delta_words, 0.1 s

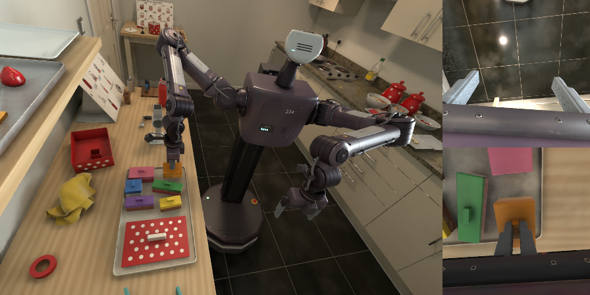R -95 661 600, 0 100 0, -22 0 98, 9. L 356 595 377, 0 100 0, 100 0 2, 110. Base. Camera 739, 11 66 75, 99 -17 0

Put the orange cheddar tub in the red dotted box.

R left 3 up 41 away 1 cw 1 close 9 L right 0 tipaway 0 B500500500
